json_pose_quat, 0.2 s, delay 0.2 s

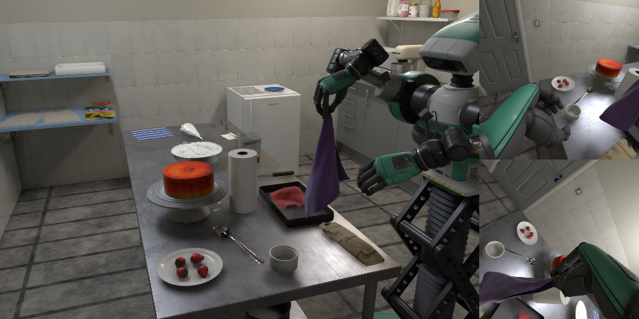R 485 -28 1293, 10 -34 -94, 99 6 9, 0, tips 15 40 125, 24 50 126, 4 47 126, -12 47 121, -28 49 109. L 478 223 1171, 0 -65 -76, -99 8 -7, 34, tips 15 -22 124, 21 -71 125, 4 -72 126, -13 -72 121, -27 -74 109. Base. Camera 1100 1073 1594, -28 -90 -34, -95 30 -1
{"right": {"position": [0.485, -0.028, 1.293], "rotation": [0.157, 0.680, 0.711, -0.088], "gripper": 0.000, "thumb": [0.015, 0.040, 0.125], "index": [0.024, 0.050, 0.126], "middle": [0.004, 0.047, 0.126], "ring": [-0.012, 0.047, 0.121], "little": [-0.028, 0.049, 0.109]}, "left": {"position": [0.478, 0.223, 1.171], "rotation": [0.231, 0.626, -0.699, 0.258], "gripper": 0.034, "thumb": [0.015, -0.022, 0.124], "index": [0.021, -0.071, 0.125], "middle": [0.004, -0.072, 0.126], "ring": [-0.013, -0.072, 0.121], "little": [-0.027, -0.074, 0.109]}, "base": [0.000, 0.000, 0.000]}

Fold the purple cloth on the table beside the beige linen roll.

{"right": {"position": [0.486, -0.031, 1.292], "rotation": [0.152, 0.713, 0.677, -0.096], "thumb": [0.017, 0.059, 0.117], "index": [0.020, 0.038, 0.121], "middle": [0.004, 0.042, 0.123], "ring": [-0.012, 0.047, 0.122], "little": [-0.028, 0.050, 0.109]}, "left": {"position": [0.475, 0.212, 1.164], "rotation": [0.247, 0.623, -0.692, 0.268], "gripper": 0.035, "index": [0.021, -0.072, 0.126], "ring": [-0.013, -0.072, 0.122], "little": [-0.027, -0.073, 0.109]}}
